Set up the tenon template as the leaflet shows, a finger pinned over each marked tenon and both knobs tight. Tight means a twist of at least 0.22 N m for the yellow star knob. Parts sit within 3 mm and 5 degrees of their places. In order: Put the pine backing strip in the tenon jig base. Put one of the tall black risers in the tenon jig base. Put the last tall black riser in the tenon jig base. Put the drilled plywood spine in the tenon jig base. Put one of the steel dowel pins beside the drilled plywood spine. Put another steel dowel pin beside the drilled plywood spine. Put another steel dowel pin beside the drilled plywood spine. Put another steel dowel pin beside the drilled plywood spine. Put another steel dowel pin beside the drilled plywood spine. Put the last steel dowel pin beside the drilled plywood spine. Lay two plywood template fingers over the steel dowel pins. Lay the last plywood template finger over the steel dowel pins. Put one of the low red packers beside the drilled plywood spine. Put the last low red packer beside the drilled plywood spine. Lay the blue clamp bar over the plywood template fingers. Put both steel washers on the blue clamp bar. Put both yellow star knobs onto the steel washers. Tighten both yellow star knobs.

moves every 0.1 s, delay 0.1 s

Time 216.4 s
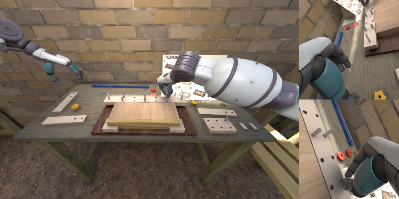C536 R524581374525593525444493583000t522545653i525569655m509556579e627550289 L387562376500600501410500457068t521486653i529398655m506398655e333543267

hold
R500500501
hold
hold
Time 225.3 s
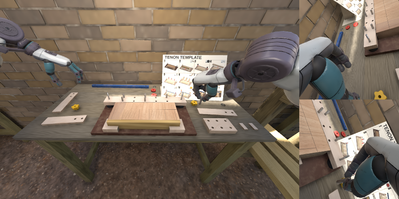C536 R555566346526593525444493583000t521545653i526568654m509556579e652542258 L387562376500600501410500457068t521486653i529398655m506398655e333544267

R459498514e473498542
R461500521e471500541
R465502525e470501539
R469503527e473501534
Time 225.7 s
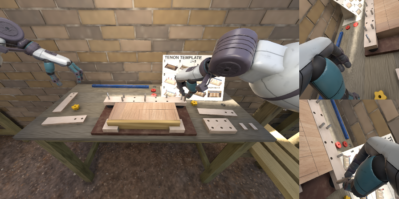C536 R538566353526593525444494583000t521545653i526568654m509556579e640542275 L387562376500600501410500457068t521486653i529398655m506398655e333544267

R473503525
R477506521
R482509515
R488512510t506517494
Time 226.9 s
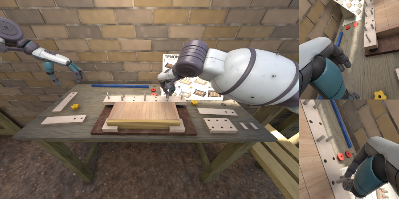C536 R524573365526593525444493583000t522545653i526569654m509556579e629546286 L387561376500600501410500457068t521486653i529398655m506398655e333543267

R500503500
hold
Rt507517494
hold
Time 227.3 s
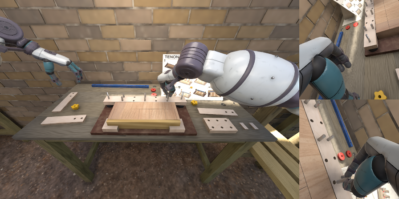C536 R524574365526593525444493583000t522545653i526569654m509556579e629546286 L387561376500600501410500457068t521486653i529398655m506398655e333543267

hold
hold
R500501500
R500502500
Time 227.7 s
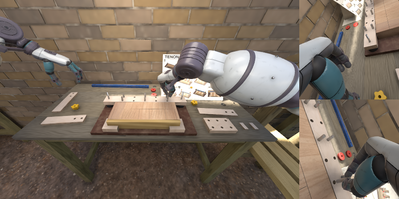C536 R524574365526593525444493583000t524545653i526569655m509556579e629546286 L387561376500600501410500457068t521486653i529398655m506398655e333543267

R500503500
R500504500
hold
R499502499
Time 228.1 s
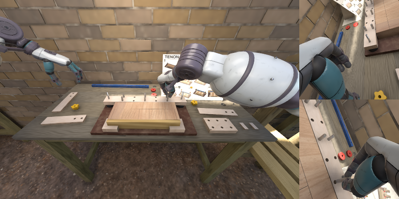C536 R524575365526593525444493583000t524545653i526569655m509556579e630547286 L387561376500600501410500457068t521486653i529398655m506398655e333543267

hold
hold
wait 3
R501500501
hold
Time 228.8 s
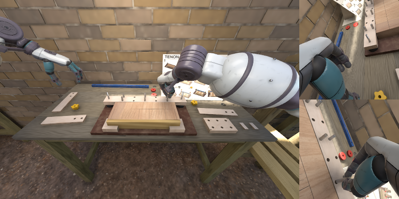C536 R524575365526593525444493583000t524545653i526569655m509556579e629547286 L387561376500600501410500457068t521486653i529398655m506398655e333543267

R502501500t504517494i501485494
hold
R500502500
R500503500e500498500
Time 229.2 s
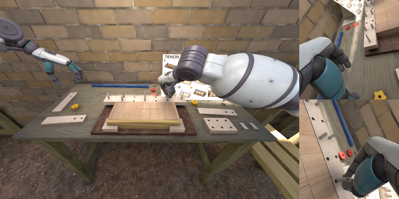C536 R524576365526593525444493583000t525545653i524569655m509556579e630547286 L387561376500600501410500457068t521486653i529398655m506398655e333543267

R500504501e500498499
R500502501t501516495
R500503500
R500505500
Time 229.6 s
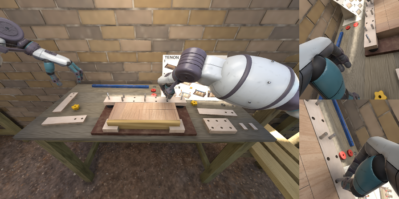C536 R524577365526593525444493583000t526546653i524570655m509556579e630548286 L387562376500600501410500457068t521486653i529398655m506398655e333543267

R500506500t500515495
R500500501
R501500501
hold
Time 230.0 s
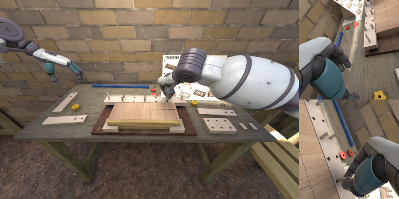C536 R524577365526593525444493583000t525546653i524570655m509556579e630548286 L387562376500600501410500457068t521486653i529398655m506398655e333543267

hold
hold
hold
R500500500t499515495i503483494
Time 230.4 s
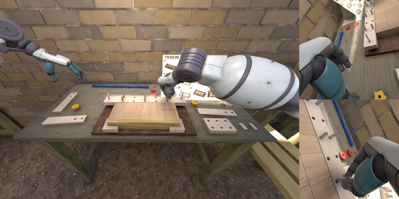C536 R524577365526593525444493583000t525546653i524570655m509556579e630548286 L387562376500600501410500457068t521486653i529398655m506398655e333543267

R500499500
R499499499498500498500
R499498499496500497500
hold
